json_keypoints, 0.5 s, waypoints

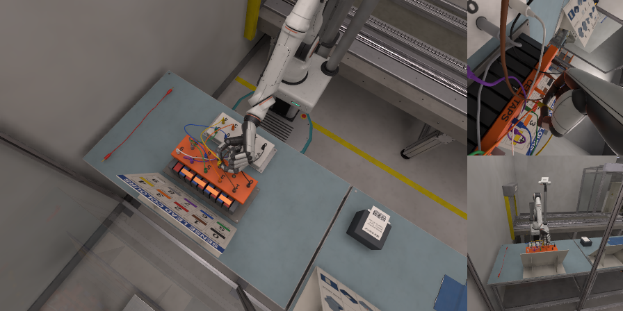R 684 -13 180, 84 -51 -19, 49 86 -11, 0, tips 23 51 155, 26 77 158, 9 64 89, -14 62 79, -31 60 72. Base. Camera 943 160 1113, -32 -14 -94, -53 85 5
{"arm": {"points": [582.9, 48.1, 203.3, 678.8, -21.2, 181.0, 688.7, -4.0, 178.8], "thumb": [23.1, 51.0, 155.0], "index": [26.0, 76.8, 157.8], "middle": [9.4, 64.2, 88.6], "ring": [-14.1, 61.7, 79.1], "little": [-31.3, 59.6, 71.9]}, "base": [0.0, 0.0, 0.000]}

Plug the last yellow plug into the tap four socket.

{"arm": {"points": [583.5, 48.5, 220.1, 679.4, -20.7, 197.8, 689.3, -3.5, 195.6], "thumb": [24.8, 56.5, 153.0], "index": [27.0, 70.8, 154.7], "middle": [9.4, 62.8, 92.6], "ring": [-14.1, 60.4, 82.6], "little": [-30.0, 57.9, 75.2]}, "base": [0.1, -0.3, 0.000]}
